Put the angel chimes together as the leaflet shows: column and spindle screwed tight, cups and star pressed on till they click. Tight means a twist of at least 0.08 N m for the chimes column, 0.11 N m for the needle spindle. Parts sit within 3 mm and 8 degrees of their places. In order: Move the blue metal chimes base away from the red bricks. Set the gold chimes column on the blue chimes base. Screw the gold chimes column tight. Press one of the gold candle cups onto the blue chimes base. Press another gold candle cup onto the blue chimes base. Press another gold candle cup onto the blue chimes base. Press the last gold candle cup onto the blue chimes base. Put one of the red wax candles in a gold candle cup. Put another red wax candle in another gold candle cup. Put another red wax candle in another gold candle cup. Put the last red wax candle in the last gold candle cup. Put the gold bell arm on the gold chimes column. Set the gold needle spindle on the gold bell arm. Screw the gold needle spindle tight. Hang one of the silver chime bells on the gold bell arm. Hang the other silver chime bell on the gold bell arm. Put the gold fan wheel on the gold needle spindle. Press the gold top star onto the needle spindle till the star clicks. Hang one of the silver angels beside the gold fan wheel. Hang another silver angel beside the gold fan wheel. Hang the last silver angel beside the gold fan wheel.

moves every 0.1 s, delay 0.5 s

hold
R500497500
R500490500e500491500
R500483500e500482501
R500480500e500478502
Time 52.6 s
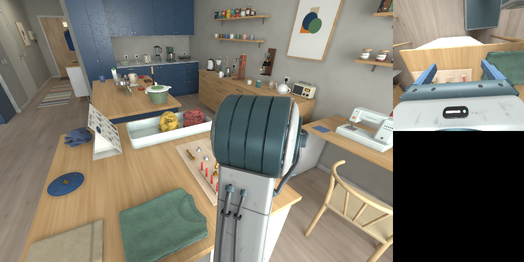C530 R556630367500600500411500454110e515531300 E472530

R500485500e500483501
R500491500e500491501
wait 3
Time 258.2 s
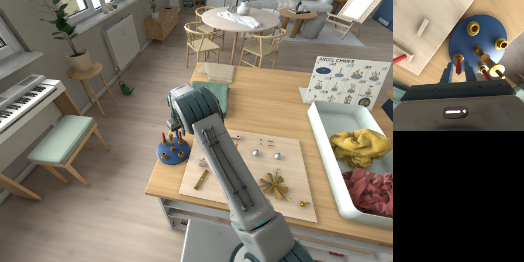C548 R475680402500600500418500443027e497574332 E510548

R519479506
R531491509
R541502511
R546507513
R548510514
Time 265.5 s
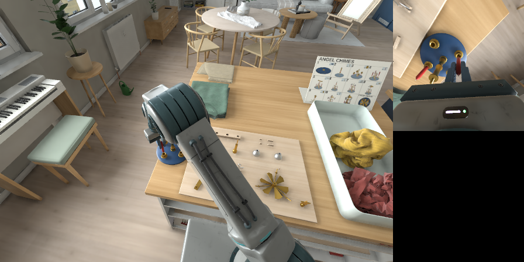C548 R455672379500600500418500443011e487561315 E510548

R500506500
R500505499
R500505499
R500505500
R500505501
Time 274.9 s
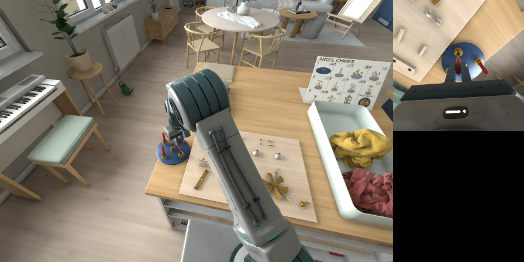C548 R476670382500600500418500443011e497555318 E510548

R501501499
R502502497
R502503496
R502503497
R502504498500500499500
R501505499
R500506499
R500505500
R501505500
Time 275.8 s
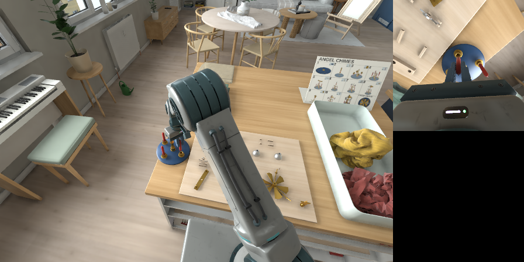C548 R476671381499600500418500443011e498555318 E510548

R500505500
R500506500
R500506500
R501506500
R500505500
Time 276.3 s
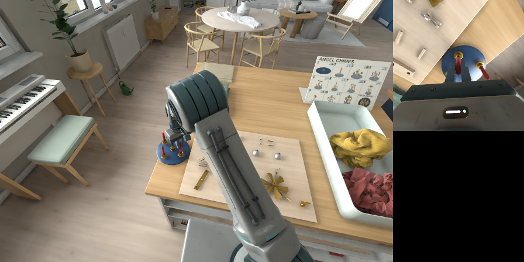C548 R477674380500600500418500443011e497556318 E510548

R500505500
R500506500
R500506500
R500505500
R501505500
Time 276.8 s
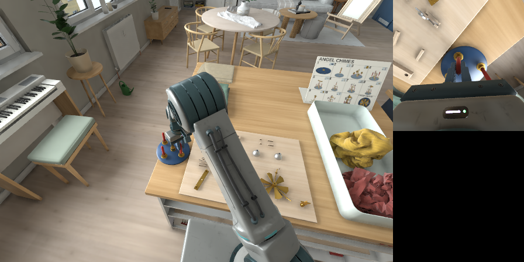C548 R477677380500600500418500443011e496557320 E510548

R501506500
R500505500
R500500500
hold
hold
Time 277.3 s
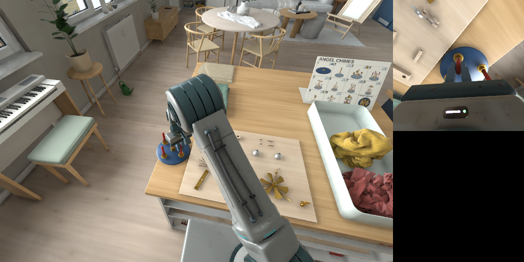C548 R476680381500600500418500443011e496559321 E510548

hold
hold
hold
R500500500500500500516
hold
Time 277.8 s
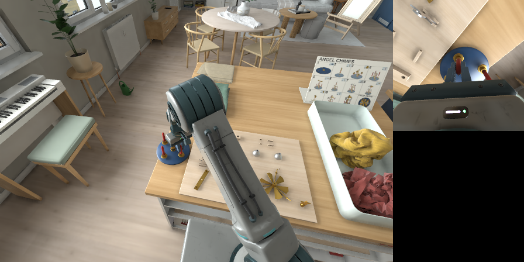C548 R477680381500600500418500443011e496560321 E510548

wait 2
R500499499
R500495499
R501488500
R501477500
R501468499500501500507
R502470496500504500500
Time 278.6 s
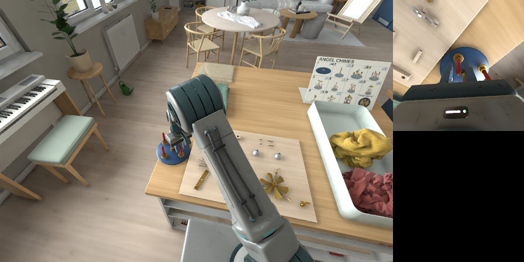C548 R477681381500600500418500443027e496560321 E510548

R505478493500507500500
R509492488500511500500
R512503485500515500500
R514509482499518500500
R514511482500518500500
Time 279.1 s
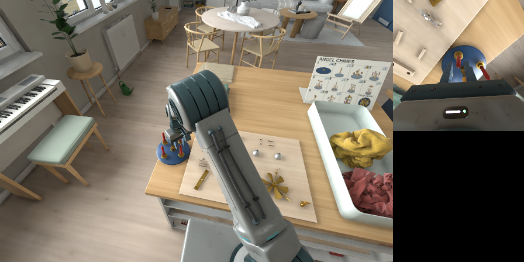C548 R477672380500600500417500444033e498555318 E510548

R514511482500518500500
R514511482500518500500
R514511482500518500500
R514512482500518500500
R514511481500518500500
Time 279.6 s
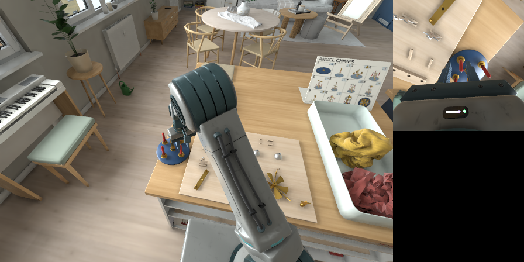C548 R481668374500600500407500463034e499549313 E510548

R514511481500518500500
R514511482500518500500
R514511482499518499500
R514511482499518499500
R514511482500517500500
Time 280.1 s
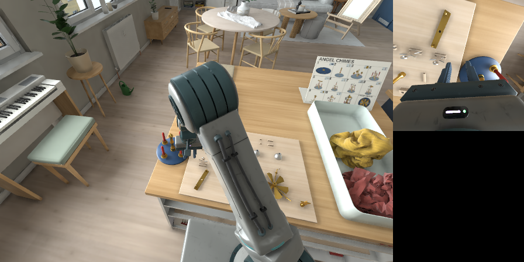C548 R489674365500600500400500495034e499547310 E510548

R514511482500517500500
R513510483500516500500
R510508487500513500500
R507505491500509500500
R504503495500505500500
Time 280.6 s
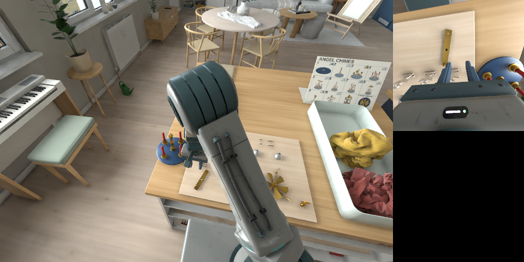C548 R496680355500600500404500528034e499547309 E510548

hold
hold
hold
hold
hold
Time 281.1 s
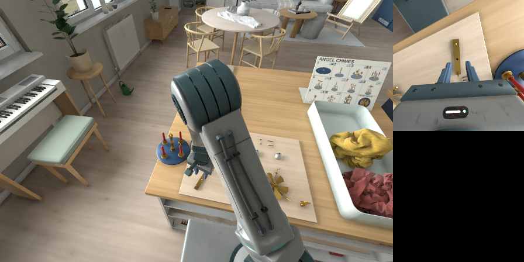C548 R502685348500600500414500551034e500547310 E510548

hold
R500503500
R500508500
R500516500e497511512
R501522500e498515517
R501519500500499500500
R500512500
hold
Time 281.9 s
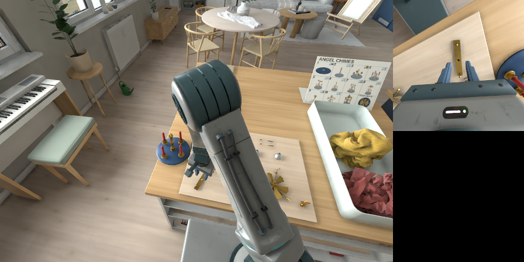C548 R502686347500600500415500552034e500547311 E510548

R500501500
hold
R501500500500500500466
R500500500
hold
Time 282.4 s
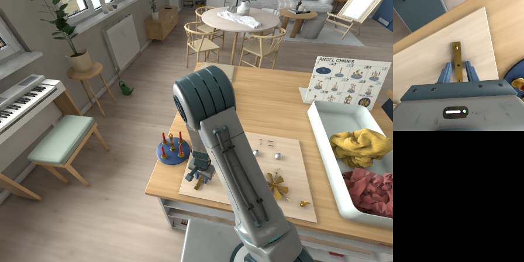C548 R502695347500600500414500552034e500553317 E510548

hold
hold
hold
R500494500
R500486500
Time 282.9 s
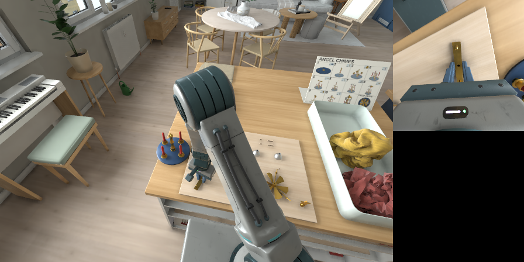C548 R502695347500600500414500552018e500553317 E510548

R500473500
R500464500
R498460503500499500500
R493462509500496500500
R485468521500492500500
R478475531500488500500
R472481538500485500500
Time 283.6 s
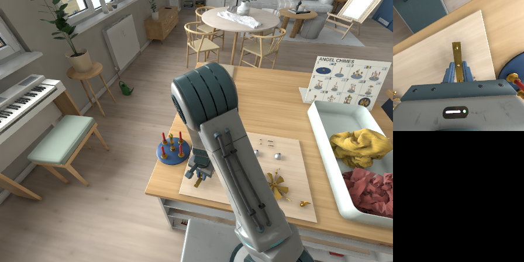C548 R502687347500600500414500551018e500549313 E510548

R470483542500484500500
R469483543500483500500
R469483543500483500500
R468483543500483500500
R468483542500483501500e490520517
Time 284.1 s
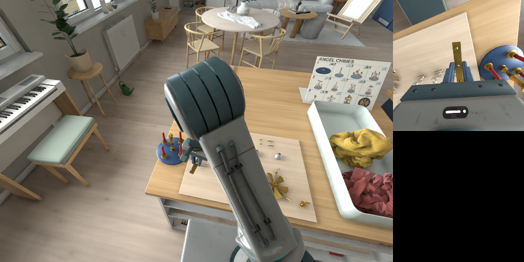C548 R495670357500600500408500540018e499542302 E510548

R471485539500484501500
R475489534501486501500
R482494525501491500500
R490498515501495500500
R496500506500497500500
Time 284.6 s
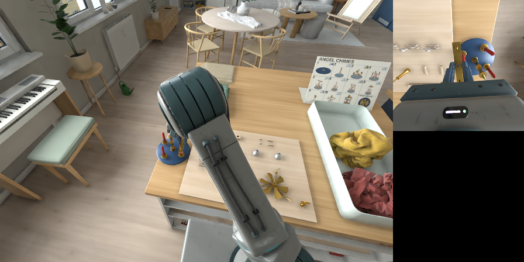C548 R478661379501600499401501510018e495549309 E510548

hold
hold
R500499500
hold
hold
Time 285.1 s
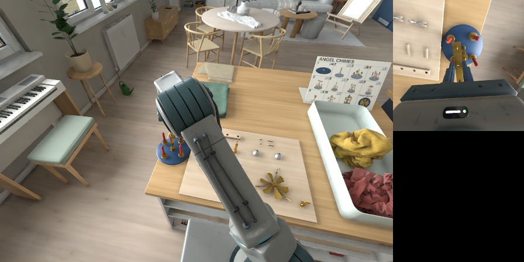C548 R469657393500600500400500492018e491559317 E510548

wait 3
R499500499
R497501498
R495501497
R495501497
R495501497
R496501497500501501500
R496501497
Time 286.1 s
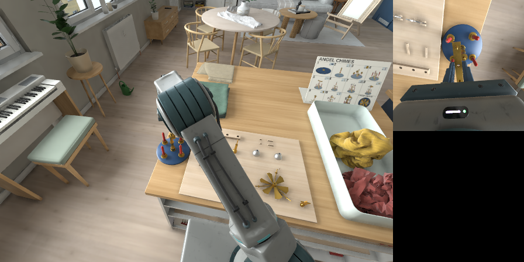C548 R468657392500600500400500491018e491559317 E510548

R496501498
R497502498
R499504499
R500505499
R500505500
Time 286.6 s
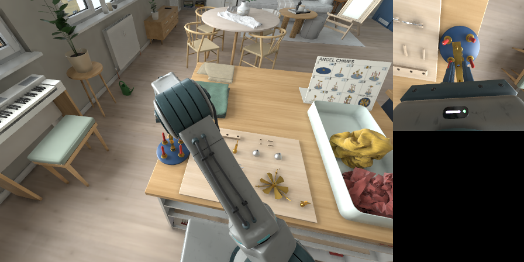C548 R466658391500600500400500492018e490559317 E510548

R500505500
R501505500
R501506500
R500505500
R500505500
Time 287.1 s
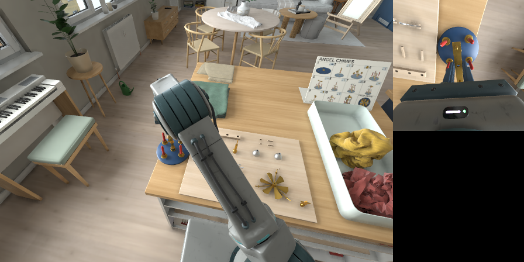C548 R465660390500600500400500492018e489560317 E510548

R500505500
R501506500
R500505500
R500500500
hold
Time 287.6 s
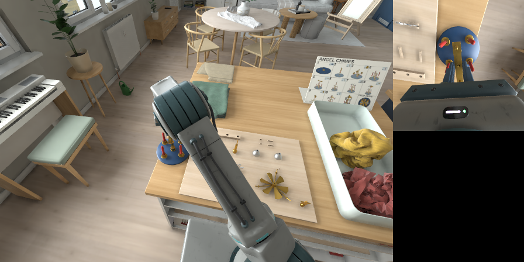C548 R465663390500600500400500492018e489561318 E510548

hold
hold
hold
hold
R500500500500500500516
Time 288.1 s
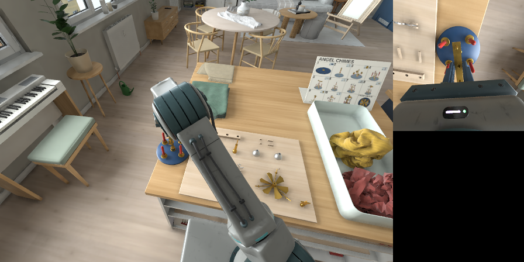C548 R465665391500600500400500492018e489562318 E510548

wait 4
R501495500
R501489500
R502480499
R505473499500500500494
R515474499501501500500
R529484499500503500500
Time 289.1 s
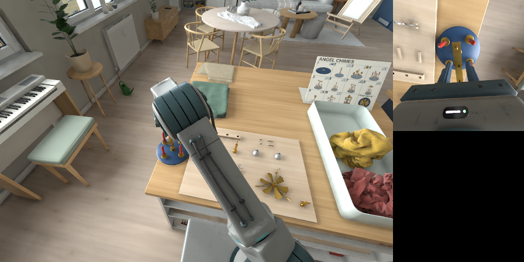C548 R465665390500600500400500492034e489562318 E510548

R542496498500504500500
R551505498500505500500
R555509498500505500500
R556510498500505500500
R556510498500505500500e518494505
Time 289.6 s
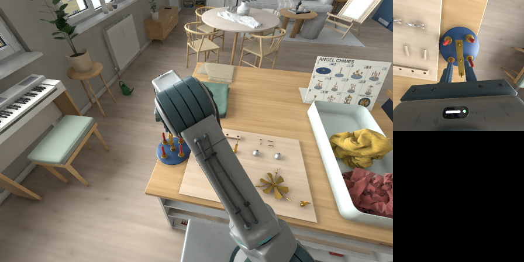C548 R467655390500600500400500492028e492557315 E510548

R556510497500505499500
R555510497500505499500
R555510498500505500500
R556510498500505500500
R556510497499505500500
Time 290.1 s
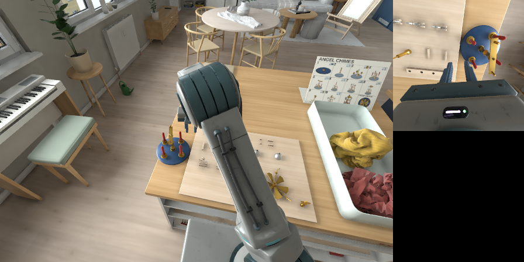C548 R493656389499600501400499501028e503550316 E510548

R554510497500505500500
R552510498500505500500
R543508498500504500500
R530506499500503500500
R516503499500502499500
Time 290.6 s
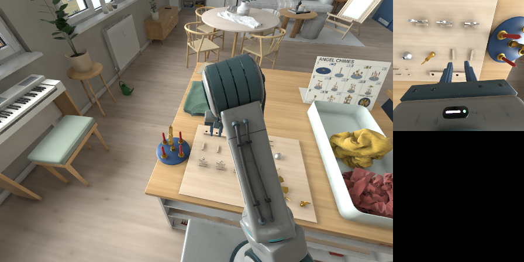C548 R522662388500600500400500510028e514548320 E510548

hold
hold
R500500500
hold
hold
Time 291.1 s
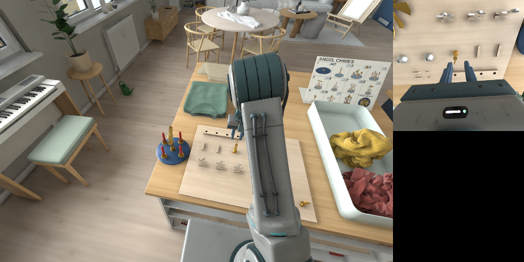C548 R545666387499600500402499518028e525549324 E510548

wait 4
R500503500
R500507500
R500516501
R499523501e499513512
R500528500e499516514
R500529500e500516514
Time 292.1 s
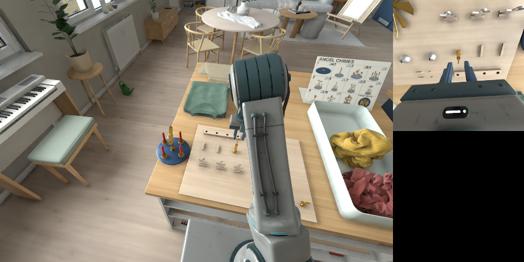C548 R547667387500600500402500518028e525550325 E510548

R501528499e502516514
R500526500e503515512
R499519500e502511509
R500511500e501507505
R500504500e501503502
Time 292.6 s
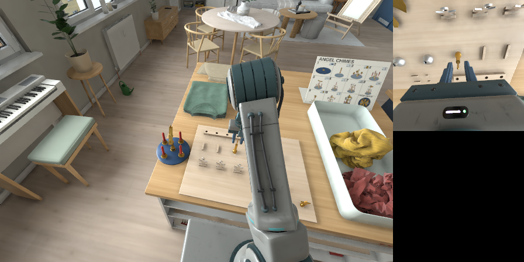C548 R547676387500600500402500518028e525554329 E510548

Re501501501
hold
hold
R500500500500500501472
hold
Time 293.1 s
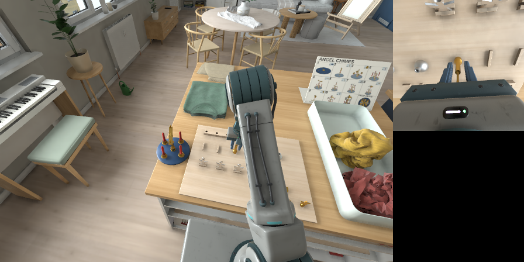C548 R547687387500600500402500518028e526561334 E510548

R501500500500500500500
hold
hold
R500500500
hold
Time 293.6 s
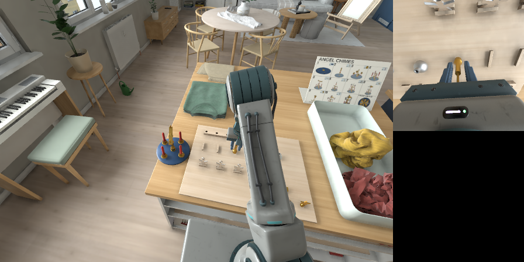C548 R547688387500600500402500518027e527561335 E510548

hold
R500493500
R499486500
R495476500500498500500
R488470501500496500500
R476469502500491500500
R464473502500487500500
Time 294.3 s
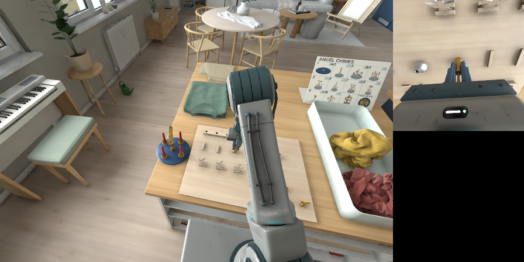C548 R547688387500600500402500518011e527561335 E510548

R455477502500484500500e478490484
R451479502500482500500
R449480503500482500500
R449480503500482500500
R449480503500482500500
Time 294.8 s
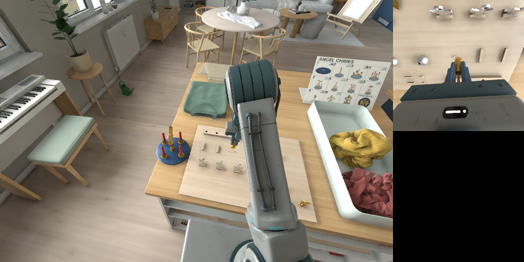C548 R542676388500600500401500512011e524554329 E510548

R448480503500482500500
R448480503500482500500
R449480503500481501500
R449480503500481501500
R450480503500482500500
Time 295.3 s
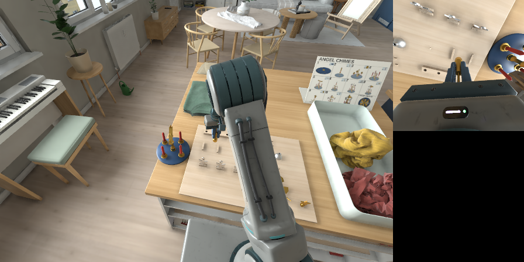C548 R517664389500600500402500481011e514550321 E510548

R449480502500482500500e482507497
R450481502500482500500e482508498
R455486502500484500500
R463492503500487501500
R477499502500492501500
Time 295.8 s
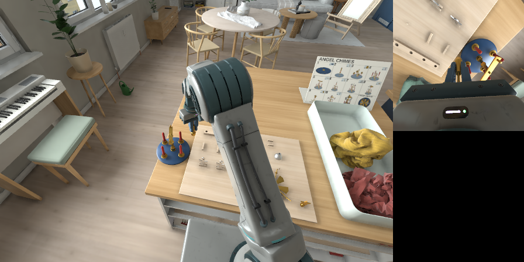C548 R490654390500600500414500450011e506549317 E510548

R489502501500496500500
R496502500500498500500
hold
hold
hold
